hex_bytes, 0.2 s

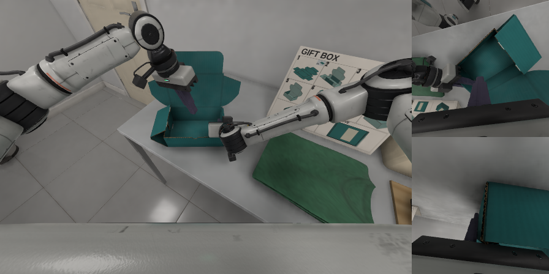R 72 462 420, -1 60 80, -100 -1 -1, 13. L -47 350 376, 31 95 8, -81 22 54, 0. Base. Head 0 54. Camera 491, 0 81 59, 100 0 0

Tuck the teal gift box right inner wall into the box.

800800800800800800E7174675681578584348AFFF800800800800800
